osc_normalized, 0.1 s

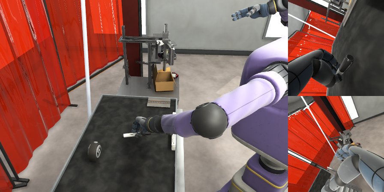R 371 -50 473, 30 90 -31, 86 -39 -32, 83, tips 17 -11 104, 26 92 107, 7 92 107. L 418 553 45, 35 43 -83, -92 33 -22, 8, tips 15 -26 105, 26 -50 106, 7 -49 106. Camera -213 979 741, 67 -50 -55, -61 -79 -2

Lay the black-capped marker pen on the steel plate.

[0.000, 0.000, 0.000, 0.000, 0.000, 0.000, -1.00, 0.000, 0.000, 0.000, 0.000, 0.000, 0.000, 0.000, 0.000, 0.000, 0.067, -0.116, 0.020, 0.006, -0.002, -0.018, 1.00, 0.000, 0.000, 0.000, 0.000, 0.000, 0.000, 0.000, 0.000, 0.000]
